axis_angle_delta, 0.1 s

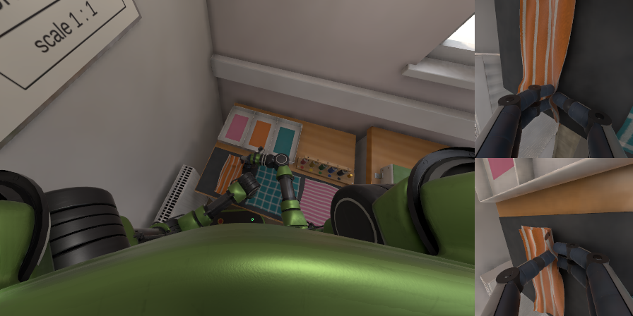R 437 -58 26, 21 54 -82, -30 -76 -58, 0, tips 0 -7 143, 12 7 145, -12 7 145. L 277 7 25, 21 53 -82, -31 -76 -57, 0, tips 0 6 142, 12 -8 145, -12 -8 145. Base. Head -3 66. Camera 91 -4 877, 41 -2 -91, -5 -100 0

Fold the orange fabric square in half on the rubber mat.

right position: 0.0 -0.1 0.0; gripper: 2.3; thumb: 0.0 -1.5 0.3; index: 0.0 1.3 0.2; middle: 0.0 1.3 0.2
left position: 0.0 0.0 0.0; gripper: 2.3; thumb: 0.0 1.5 0.3; index: 0.0 -1.2 0.2; middle: 0.0 -1.3 0.2
base: 0.0 0.0 0.0
head: -0.1 -0.1
